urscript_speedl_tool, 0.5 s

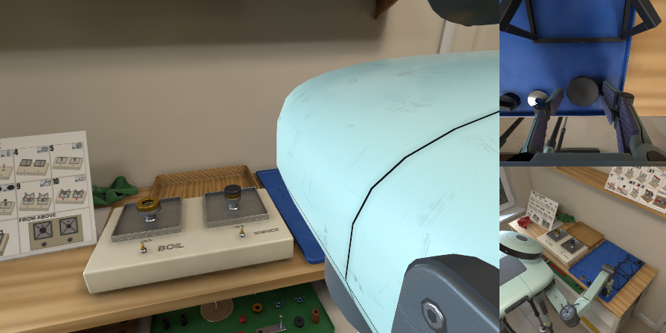R 444 408 595, 0 100 0, 98 0 20, 66. Base. Camera 443, -1 39 92, 100 4 0

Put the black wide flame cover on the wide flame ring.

speedl(in_tool([0.000, 0.000, 0.013, 0.00, 0.00, 0.00]), a=5)
rq_move(143)
set_base([0.000, 0.000, 0.000])
